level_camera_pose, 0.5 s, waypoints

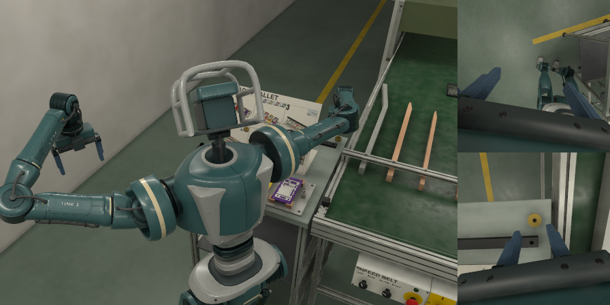R 480 1053 1544, 6 98 16, 96 -2 -28, 44. L -462 790 995, 1 100 0, 84 0 55, 110. Base. Camera 1121, -1 60 80, 100 1 0
R620763636506598516596498472044 L384698499501600500584500555110 B500500500

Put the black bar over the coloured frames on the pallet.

R621777639507598518596499471044
